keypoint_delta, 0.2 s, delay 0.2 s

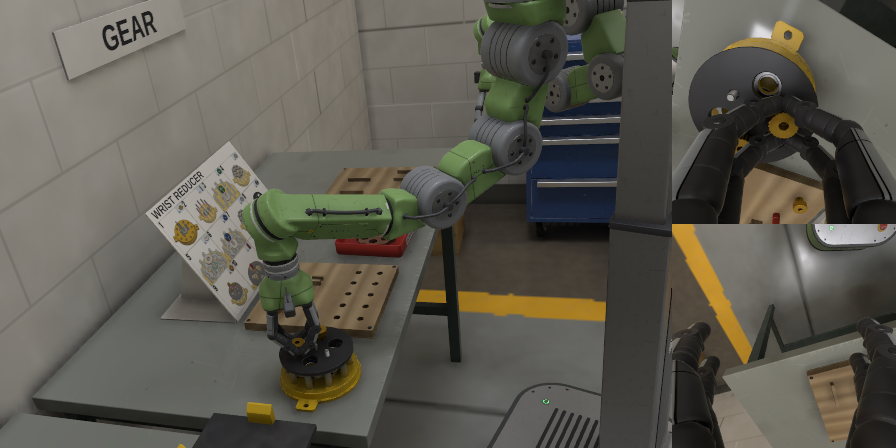R 372 616 1806, 0 100 0, -56 0 -83, 126, tips 18 -74 147, 18 74 147, -18 74 147, -18 -74 147. L -166 695 953, 0 100 0, -99 0 -13, 0, tips 19 4 146, 18 -7 147, -18 -6 146, -18 7 146. Base. Camera 761, -6 44 90, 99 14 0

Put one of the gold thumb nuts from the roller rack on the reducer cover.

R501500500499500500499500500 L501498500504500517492501483t499489495i500517492m500514493r500485493 B500500500
